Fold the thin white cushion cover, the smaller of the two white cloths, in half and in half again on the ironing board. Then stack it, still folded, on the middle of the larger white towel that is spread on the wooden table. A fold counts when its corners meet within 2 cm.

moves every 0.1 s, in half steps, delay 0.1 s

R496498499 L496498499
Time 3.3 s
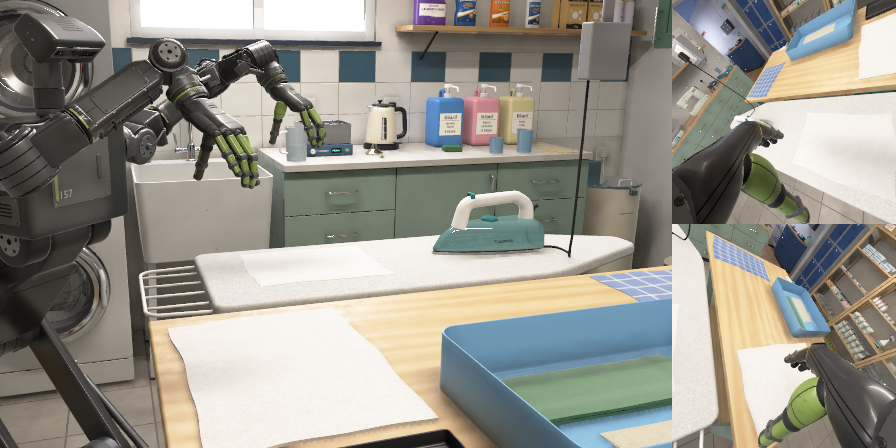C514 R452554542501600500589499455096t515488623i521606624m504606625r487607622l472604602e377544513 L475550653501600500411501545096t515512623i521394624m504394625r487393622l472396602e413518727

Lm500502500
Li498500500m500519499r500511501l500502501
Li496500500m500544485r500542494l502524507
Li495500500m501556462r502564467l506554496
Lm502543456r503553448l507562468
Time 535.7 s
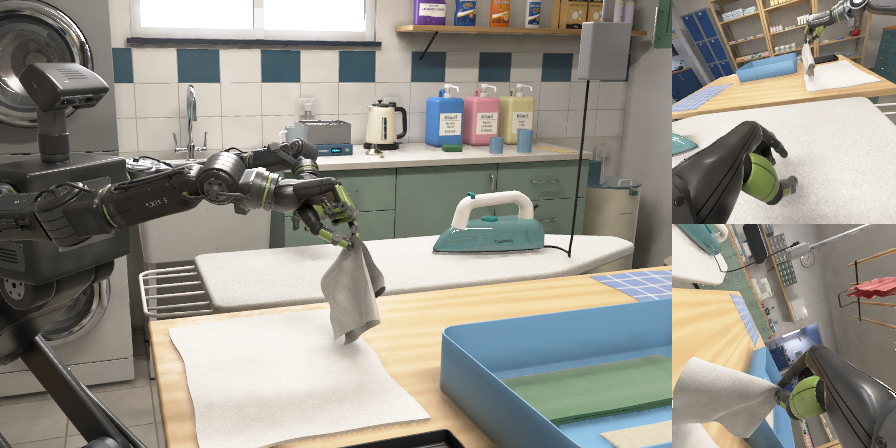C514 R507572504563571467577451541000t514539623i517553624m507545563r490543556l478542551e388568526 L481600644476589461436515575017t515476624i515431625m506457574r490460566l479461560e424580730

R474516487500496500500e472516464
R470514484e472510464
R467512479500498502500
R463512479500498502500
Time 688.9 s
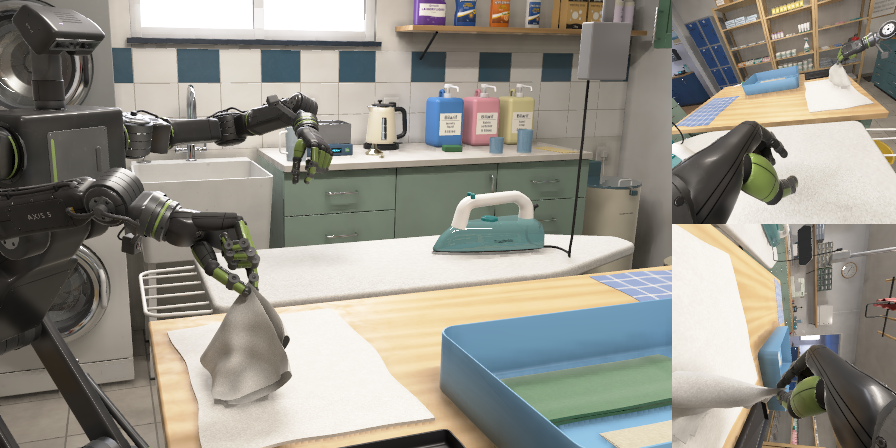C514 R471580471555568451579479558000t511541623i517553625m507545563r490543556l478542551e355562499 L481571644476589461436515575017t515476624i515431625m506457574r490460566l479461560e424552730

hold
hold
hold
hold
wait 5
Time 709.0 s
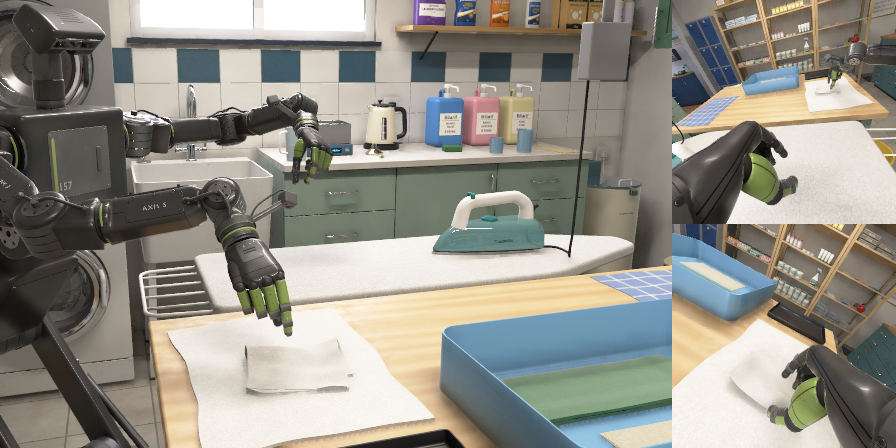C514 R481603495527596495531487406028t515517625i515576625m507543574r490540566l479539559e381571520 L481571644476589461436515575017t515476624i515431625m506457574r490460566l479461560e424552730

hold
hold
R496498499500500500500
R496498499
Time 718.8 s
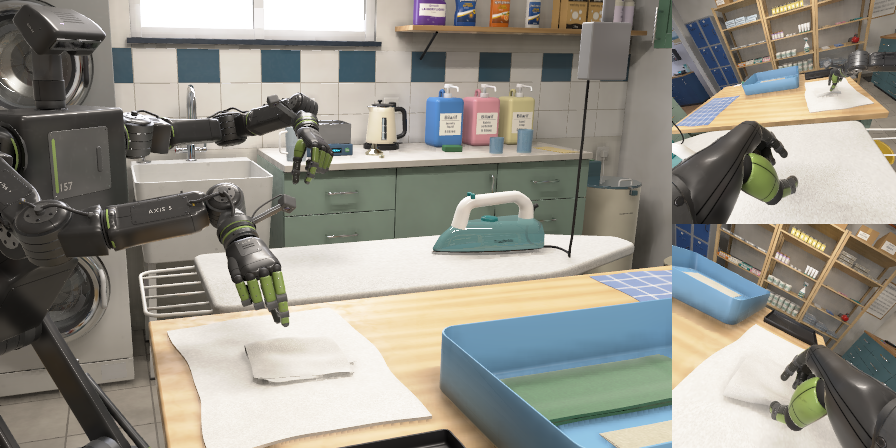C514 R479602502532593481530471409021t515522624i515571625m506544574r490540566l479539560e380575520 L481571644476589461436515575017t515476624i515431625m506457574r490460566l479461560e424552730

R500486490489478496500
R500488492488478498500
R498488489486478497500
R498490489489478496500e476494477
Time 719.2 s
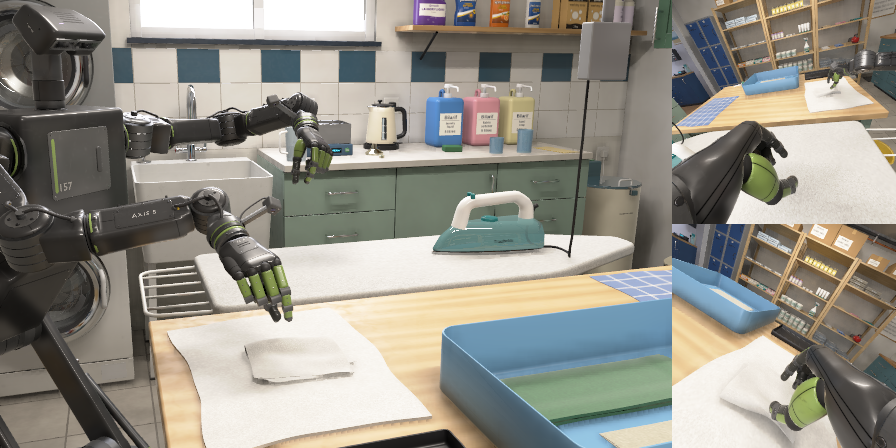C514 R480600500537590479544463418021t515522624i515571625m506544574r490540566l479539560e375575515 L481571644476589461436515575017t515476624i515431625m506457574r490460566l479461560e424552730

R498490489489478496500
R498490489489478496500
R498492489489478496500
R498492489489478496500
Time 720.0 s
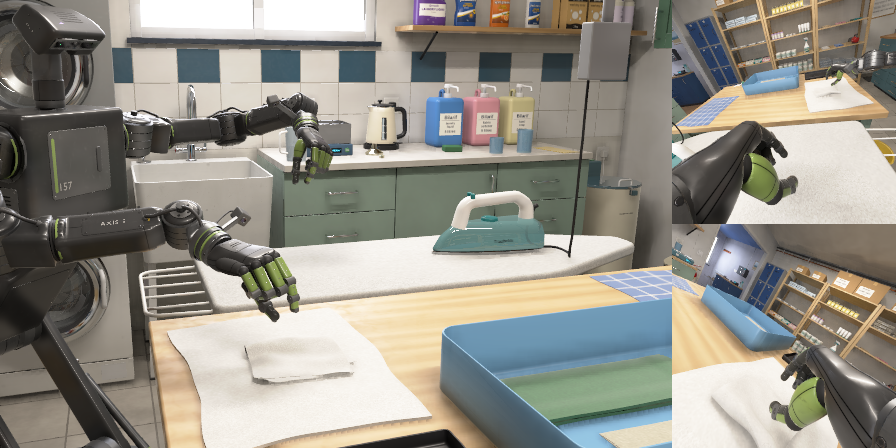C514 R481596495549584477564447444021t515522624i515571625m506544574r490540566l479539560e365574507 L481571644476589461436515575017t515476624i515431625m506457574r490460566l479461560e424552730

R498496489489478496500
R498496489489478496500
R498498487489480496500
R498498487489480496500
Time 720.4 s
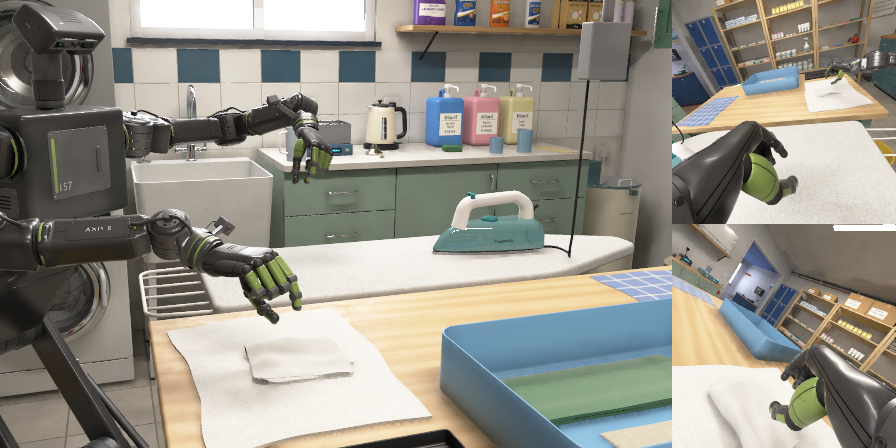C514 R481596493555581478571441461021t515522624i515571625m506544574r490540566l479539560e361574504 L481571644476589461436515575017t515476624i515431625m506457574r490460566l479461560e424552730

R498500489488478498500
R498500487488478498500
R500502490489478496500
R498502489489478496500
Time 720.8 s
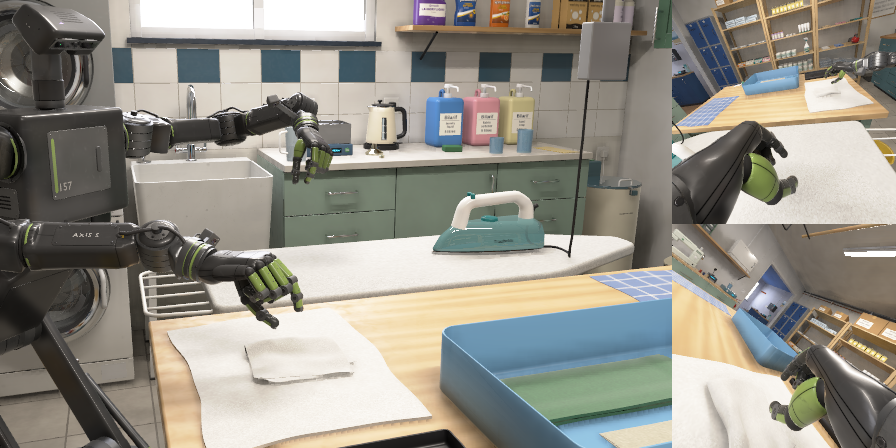C514 R482596491560578480575437478021t515522624i515571625m506544574r490540566l479539560e358572502 L481571644476589461436515575017t515476624i515431625m506457574r490460566l479461560e424552730

R498504489489478496500
R498504487489478496500
R500504488489478496500
R500506490489478496500
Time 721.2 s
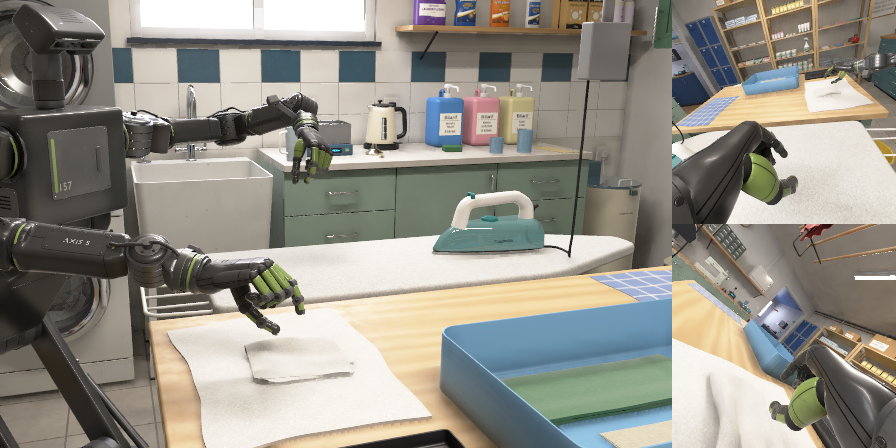C514 R482598489565574484575434496021t515522624i515571625m506544574r490540566l479539560e358568501 L481571644476589461436515575017t515476624i515431625m506457574r490460566l479461560e424552730

R500508490488478498500
R498506489488478498500
R498504489489478496500
R498508489489480496500
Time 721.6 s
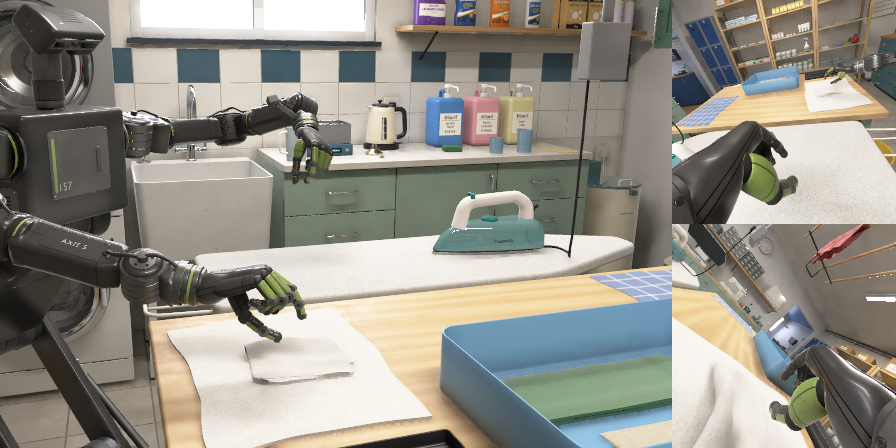C514 R483599486569572488573433515021t515522624i515571625m506544574r490540566l479539560e361563502 L481571644476589461436515575017t515476624i515431625m506457574r490460566l479461560e424552730

R500510490488480498500
R500508488488478498500
R500508488489478496500
R498508491489480496500
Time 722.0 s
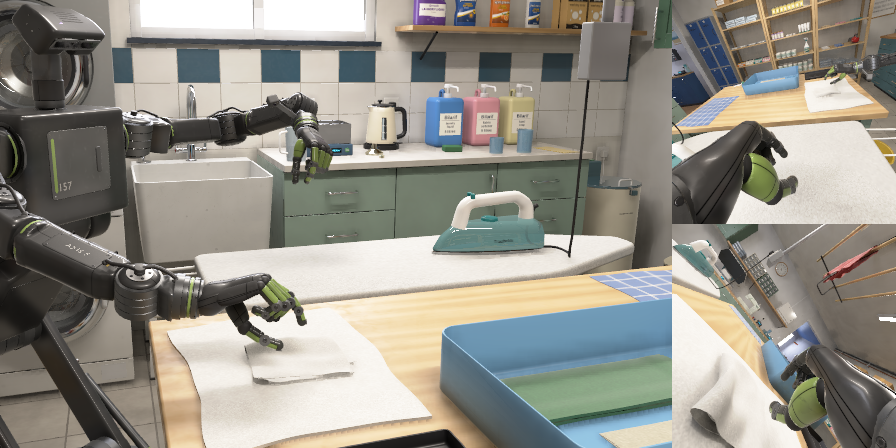C514 R484601484572569493567433532021t515522624i515571625m506544574r490540566l479539560e367563506 L481571644476589461436515575017t515476624i515431625m506457574r490460566l479461560e424552730

R496504497492488498500
hold
hold
hold
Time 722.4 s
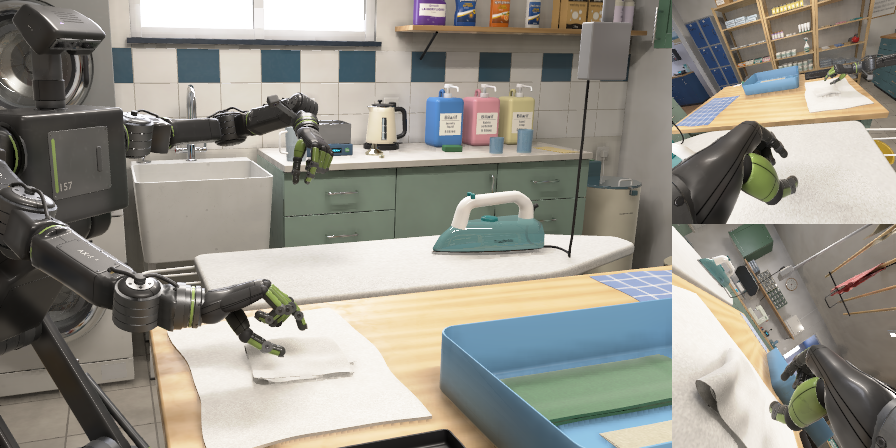C514 R484603483573568496563434542021t515522624i515571625m506544574r490540566l479539560e374566512 L481571644476589461436515575017t515476624i515431625m506457574r490460566l479461560e424552730

R496498499
hold
R499496504504502501500t500498500i500502500
R500492508509510504500
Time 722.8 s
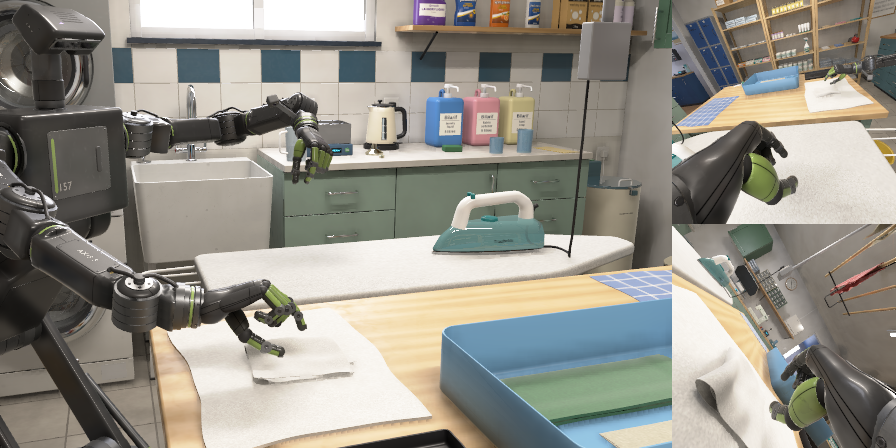C514 R484603483573568496563434542021t515522624i515571625m506544574r490540566l479539560e375566512 L481571644476589461436515575017t515476624i515431625m506457574r490460566l479461560e424552730

R502488509513518505500
R502486511515520505500
R504488513515520507500
R504488511515520507500
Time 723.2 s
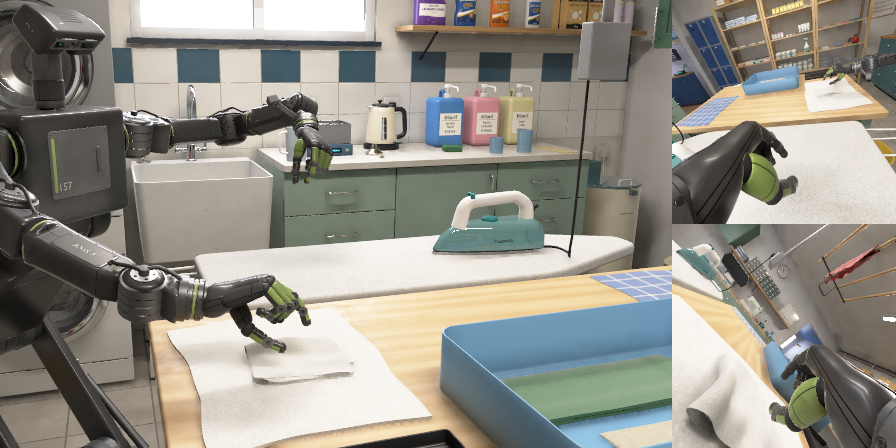C514 R485601485571571495569433529023t515520624i515573625m506544574r490540566l479539560e369563507 L481571644476589461436515575017t515476624i515431625m506457574r490460566l479461560e424552730

R504488511515520505500
R504488511515520505500
R504488511515520507500
R506490511515520507500
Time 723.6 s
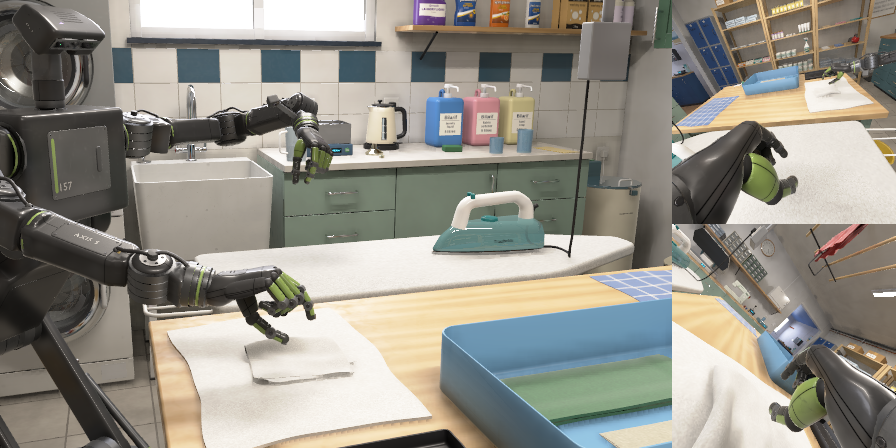C514 R486599487566575493575434510023t515520624i515573625m506544574r490540566l479539560e366560504 L481571644476589461436515575017t515476624i515431625m506457574r490460566l479461560e424552730

R506492511513518507500
R506490511513518505500
R504490511515520505500
R504494511515520507500
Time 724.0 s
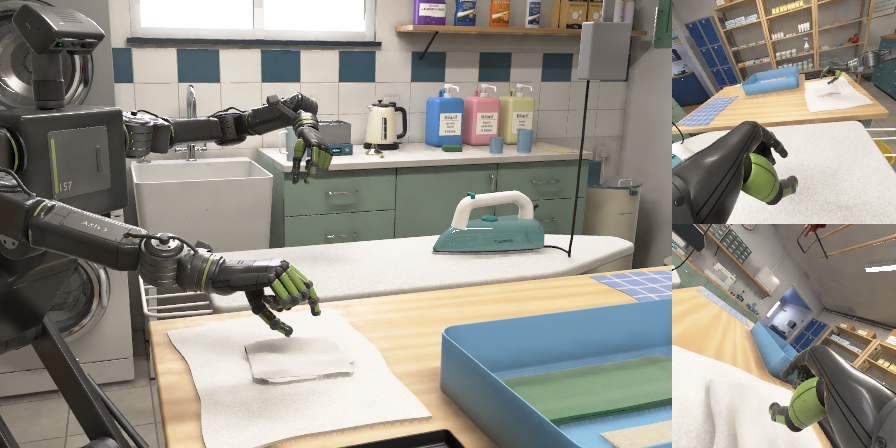C514 R488598489561578492578438492023t515520624i515573625m506544574r490540566l479539560e366558504 L481571644476589461436515575017t515476624i515431625m506457574r490460566l479461560e424552730

R504494511515520507500
R506494511515520505500
R504496509515520505500
R504498511513518507500
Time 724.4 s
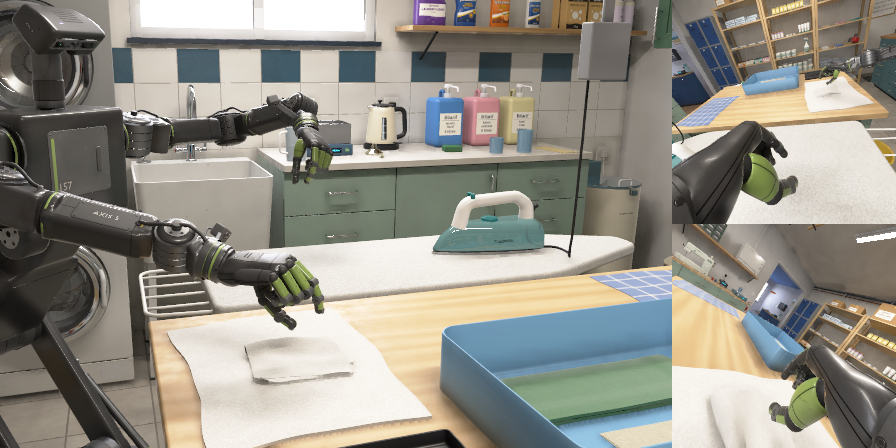C514 R489597492556582492578444473023t515520624i515573625m506544574r490540566l479539560e368556505 L481571644476589461436515575017t515476624i515431625m506457574r490460566l479461560e424552730

R506496511513518507500e524484515
R504498509515520507500e521482516
R504498509515520507500
R504502509515520507500
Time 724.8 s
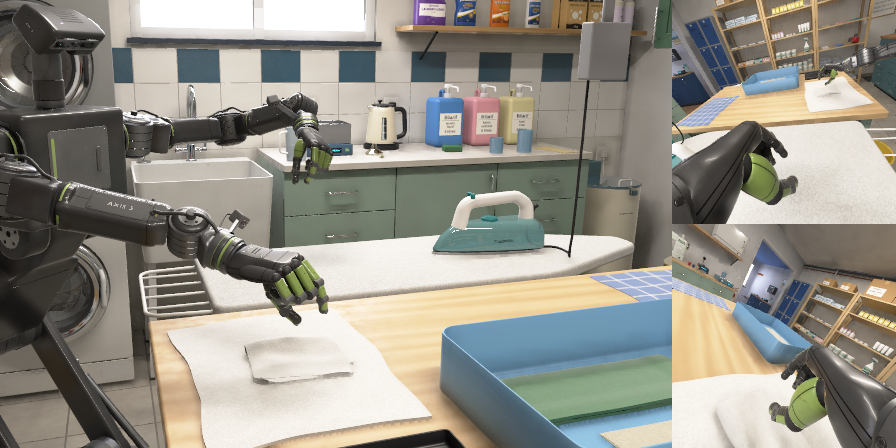C514 R491597494551586494576451456023t515520624i515573625m506544574r490540566l479539560e372553508 L481571644476589461436515575017t515476624i515431625m506457574r490460566l479461560e424552730

R504504511515520505500
R504502509515520505500
R504504511515520507500
R504504511513520507500
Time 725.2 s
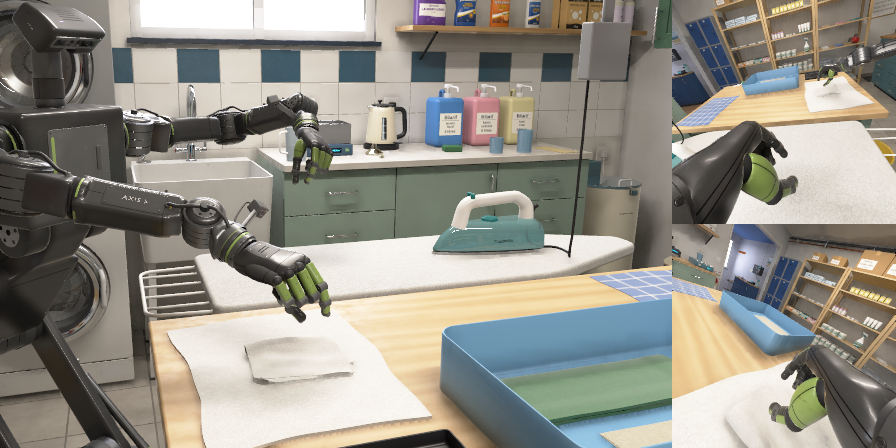C514 R492598496547588497570461440023t515520624i515573625m506544574r490540566l479539560e376552511 L481571644476589461436515575017t515476624i515431625m506457574r490460566l479461560e424551730

R504504509513520507500
R504508509515520507500
R504508509515520505500
R504508511515518505500
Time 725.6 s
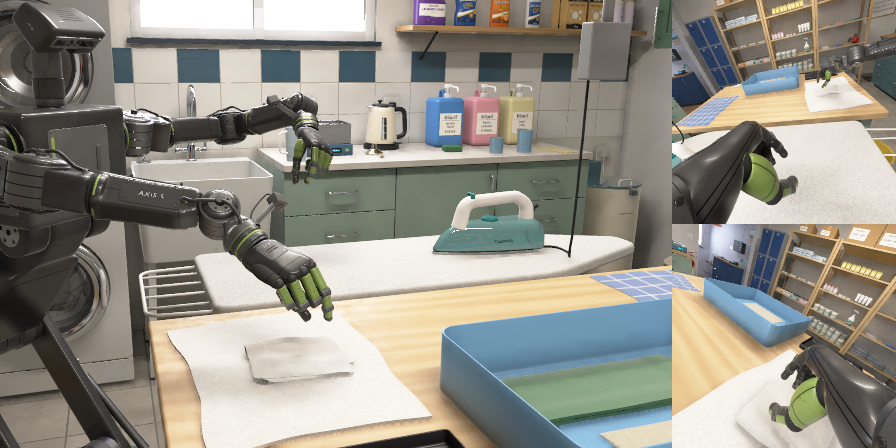C514 R494600498541591500562471427023t515520624i515573625m506544574r490540566l479539560e381553516 L481571644476589461436515575017t515476624i515431625m506457574r490460566l479461560e424551730

R504506509515518507500
R504508509515520507500
R504508509513520505500
R504508509513520505500
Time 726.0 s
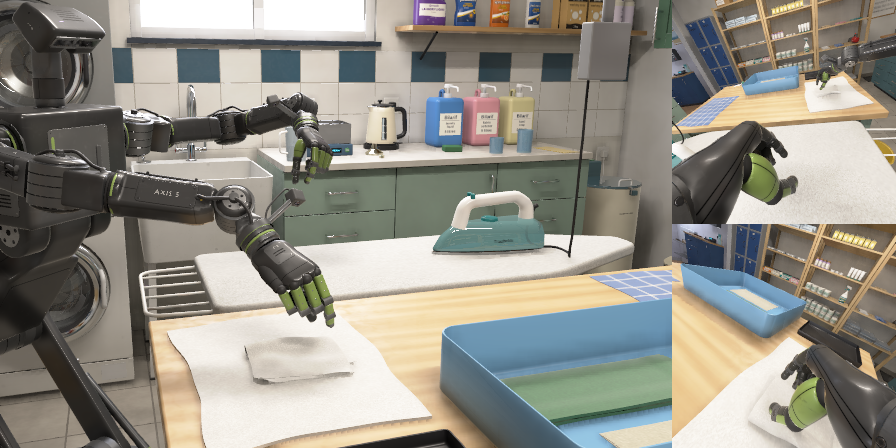C514 R495602501538593505551483416023t515520624i515573625m506544574r490540566l479539560e387554523 L481571644476589461436515575017t515476624i515431625m506457574r490460566l479461560e424551730

R504508509515520507500
R504510509515520507500
R500508508511516506500
R497504506506508503500
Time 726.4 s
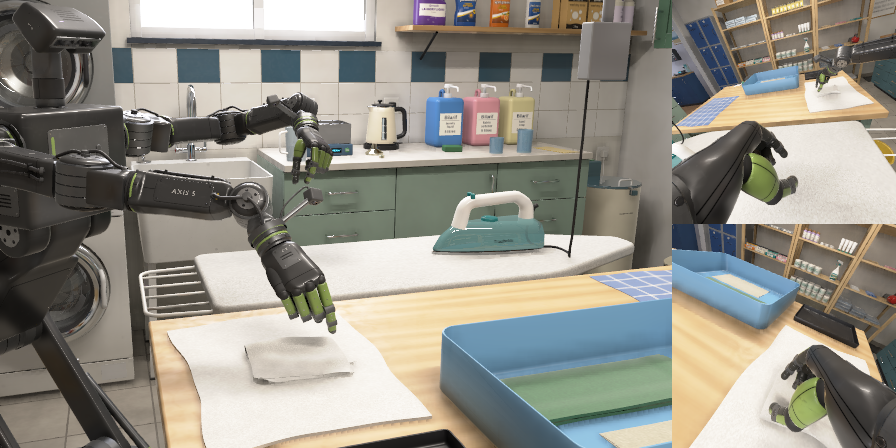C514 R497605503534593510539495408023t515520624i515573625m506544574r490540566l479539560e394555535 L481571644476589461436515575017t515476624i515431625m506457574r490460566l479461560e424551730

R494498501
hold
hold
hold
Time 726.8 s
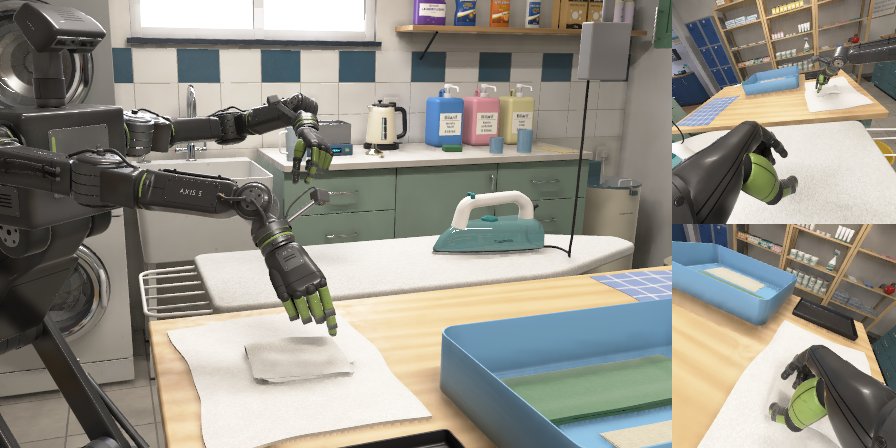C514 R497605504533594511535498406023t515520624i515573625m506544574r490540566l479539560e397556540 L481571644476589461436515575017t515476624i515431625m506457574r490460566l479461560e424551730

hold
hold
R493496503
R493496503
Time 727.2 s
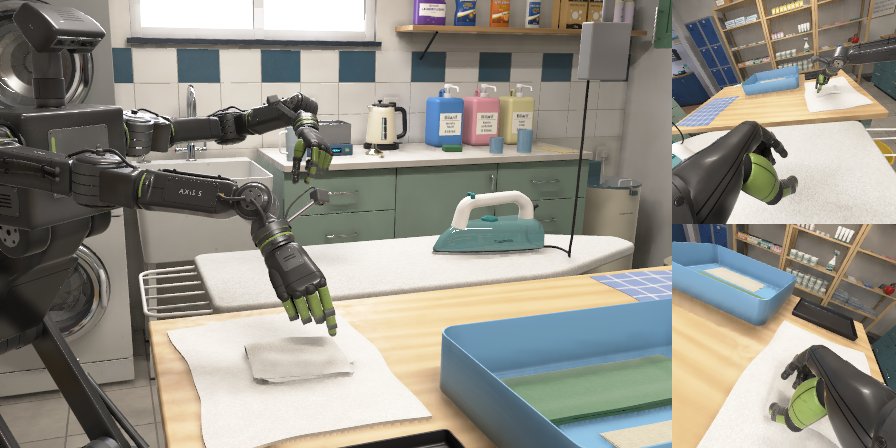C514 R497605504533594511535498406023t515520624i515573625m506544574r490540566l479539560e397556540 L481571644476589461436515575017t515476624i515431625m506457574r490460566l479461560e424551730

hold
hold
hold
R494512499494500497500
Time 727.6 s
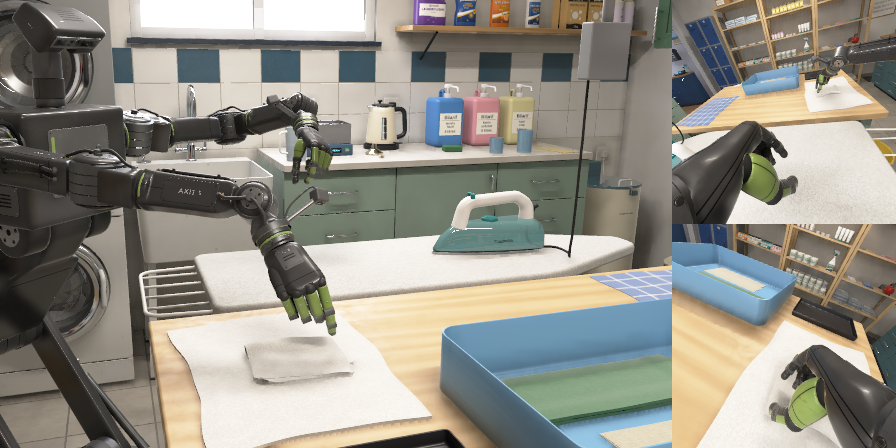C514 R497605504533594511535498406023t515520624i515573625m506544574r490540566l479539560e396555539 L481571644476589461436515575017t515476624i515431625m506457574r490460566l479461560e424551730

R494524499491500496500
R494526499
R496518501498500498500
R496510501
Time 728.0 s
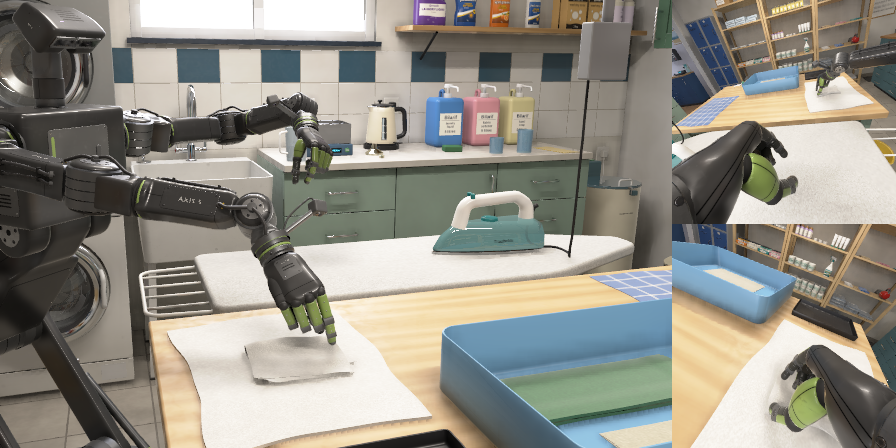C514 R497610503535593507535494407023t515520624i515573625m506544574r490540566l479539560e395558537 L481571644476589461436515575017t515476624i515431625m506457574r490460566l479461560e424551730

hold
R494500499
hold
hold
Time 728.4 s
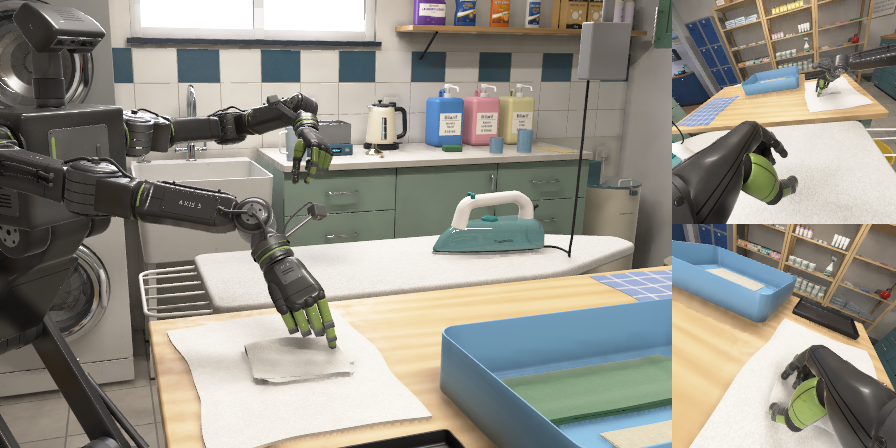C514 R497611504535593507535493407023t515520624i515573625m506544574r490540566l479539560e395559537 L481571644476589461436515575017t515476624i515431625m506457574r490460566l479461560e424551730

R496496501
hold
R496498501
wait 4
R494498499
R494500499
hold
R494498499
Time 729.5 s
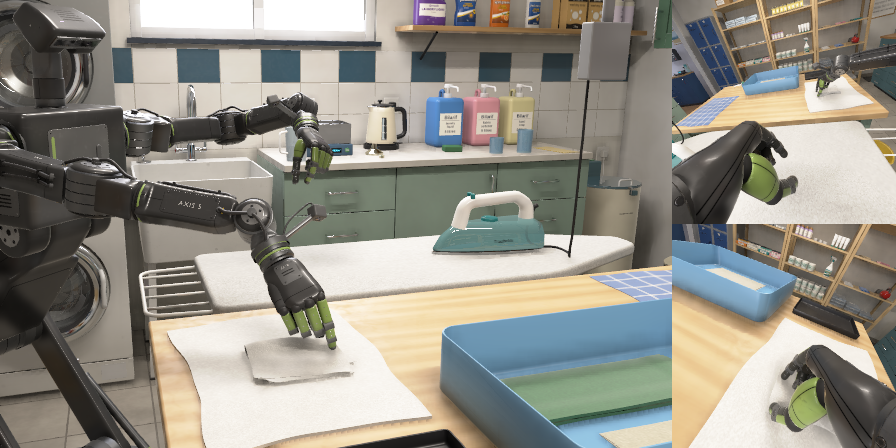C514 R497612503535593507535493407023t515520624i515573625m506544574r490540566l479539560e395559537 L481571644476589461436515575017t515476624i515431625m506457574r490460566l479461560e424551730

hold
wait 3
R496500501
hold
hold
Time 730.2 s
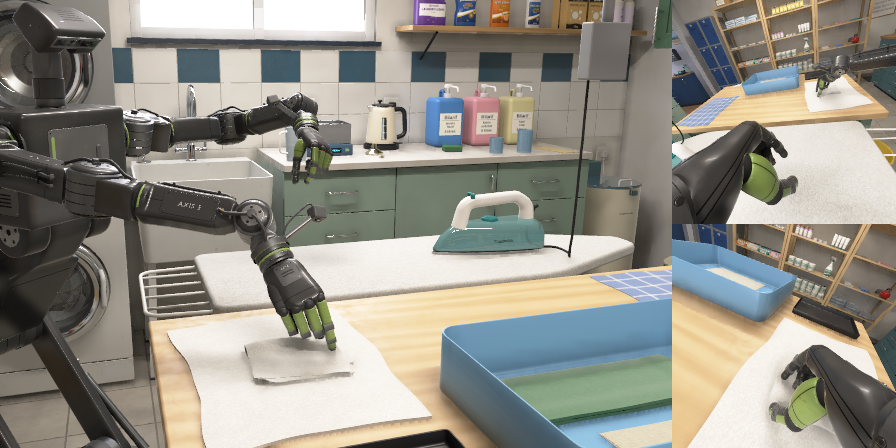C514 R497612503535593507535493407023t515520624i515573625m506544574r490540566l479539560e395559537 L481571644476589461436515575017t515476624i515431625m506457574r490460566l479461560e424551730

R494498499
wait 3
R496500501
Rt500500501
hold
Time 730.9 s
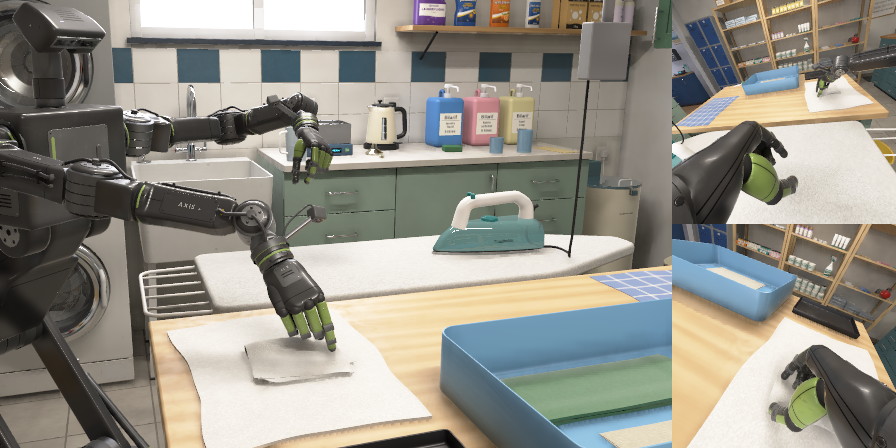C514 R497612503535593507535493407023t515520624i515573625m506544574r490540566l479539560e395559537 L481571644476589461436515575017t515476624i515431625m506457574r490460566l479461560e424551730

hold
R494500499
hold
R496502499
hold
R496500501
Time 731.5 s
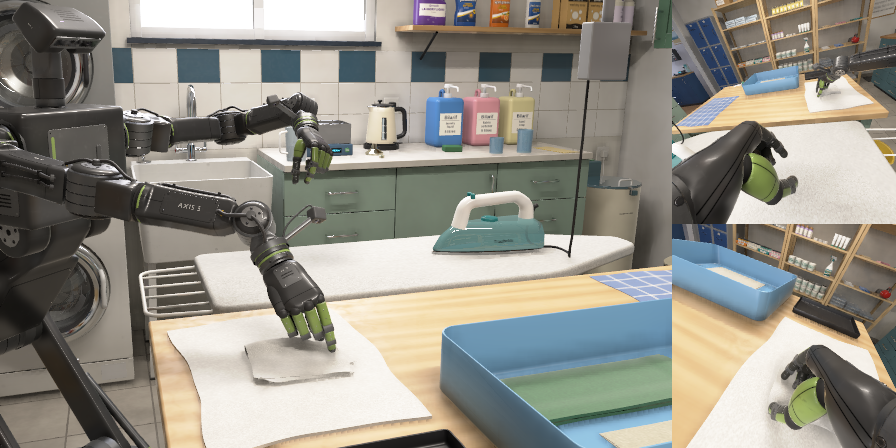C514 R497612503535593507535493407023t516521625i515573625m506544574r490540566l479539560e395560538 L481571644476589461436515575017t515476624i515431625m506457574r490460566l479461560e424551730

hold
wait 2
Rt499499499
Rt499501499i500498500
R494500501t500506499i500496500l500500499
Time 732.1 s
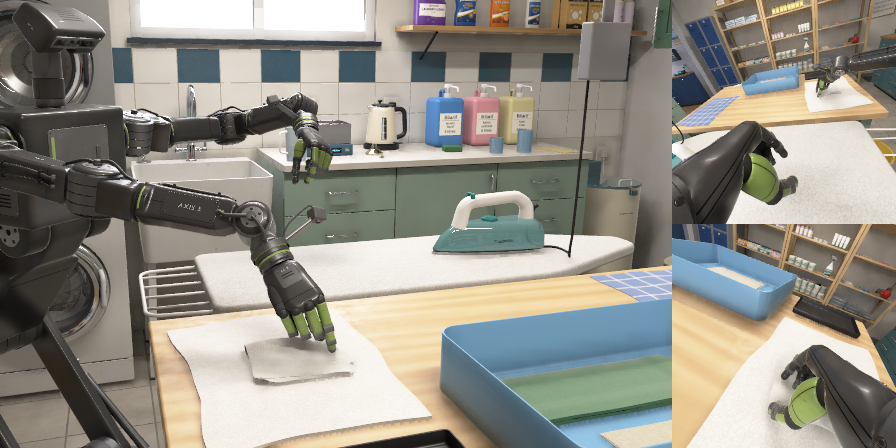C514 R497612503535593507535493407023t516521625i515573625m506544574r490540566l479539560e395560538 L481571644476589461436515575017t515476624i515431625m506457574r490460566l479461560e424551730

R493500503t500512499i501491499m500500497r500500498l500500498
R493498505t501517497i502486497r500500497l501500497
Rt501516496i502486496m500500497
R495498503t500513497i501489497m500500497r500500497l501501497
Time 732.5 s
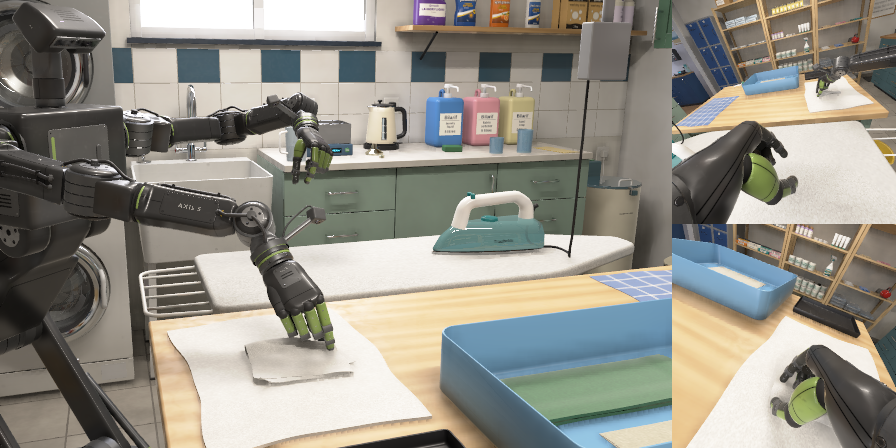C514 R497613504535593507535493407009t516530623i516565624m507544572r490540564l479539558e395560536 L481571644476589461436515575017t515476624i515431625m506457574r490460566l479461560e424551730

R495498505t500507498i500495499m500500497r500500497
Rt499501500i499500501m500500497l500500498
Rt500498502i499503502m500500497r500500497l500500498
Rt500496502i499504502m500500497l500500498
